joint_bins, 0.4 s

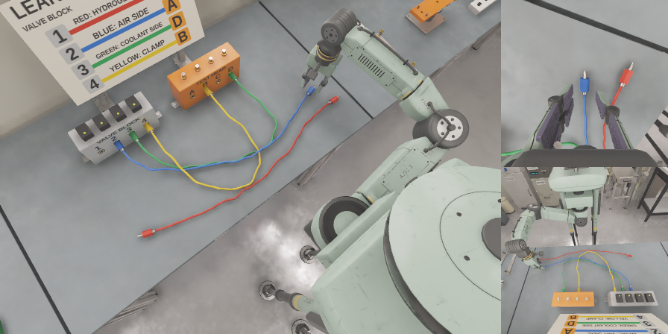R joints 92 106 -81 99 108 -96 83, 607 -318 59, 0 1 -100, -96 -28 0, 39. Torso joints 581. Base. Camera 313 264 902, 22 -26 -94, -63 -78 7

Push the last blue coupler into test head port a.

128 125 125 131 124 131 130 82 128 128 128 128
